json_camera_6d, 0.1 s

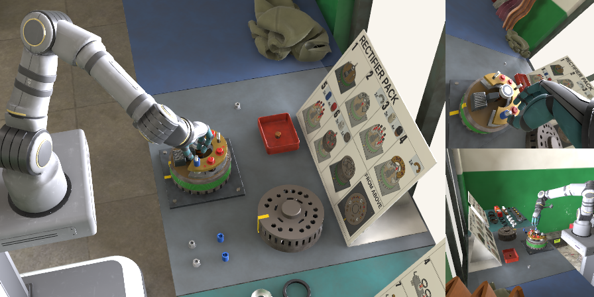R -61 7 1484, 2 64 76, 69 -56 46, 20, tips 13 23 104, 20 56 105, 5 55 105. Base. Camera 1279, -2 -65 -76
{"arm": {"position": [-0.061, 0.007, 1.484], "rotation": [-0.726, -0.518, 0.453, 0.688, -0.563, 0.459], "gripper": 0.020, "thumb": [0.013, 0.023, 0.104], "index": [0.020, 0.056, 0.105], "middle": [0.005, 0.055, 0.105]}, "base": [0.000, 0.000, 0.000]}

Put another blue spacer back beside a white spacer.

{"arm": {"position": [-0.059, 0.011, 1.478], "rotation": [-0.720, -0.522, 0.458, 0.694, -0.558, 0.455], "gripper": 0.020, "thumb": [0.013, 0.023, 0.104], "index": [0.020, 0.056, 0.105], "middle": [0.005, 0.055, 0.105]}, "base": [0.000, 0.000, 0.000]}
